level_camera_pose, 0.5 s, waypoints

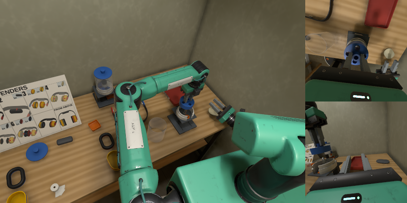R 452 853 725, -68 -18 71, 72 0 70, 33. L 274 783 675, 0 100 0, 88 0 48, 24. Base. Camera 995, 8 77 63, 99 -10 0
R613713431432482571572500570033 L568696419500600500588500548024 B500500500

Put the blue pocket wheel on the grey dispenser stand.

L571701417500600500588500547017
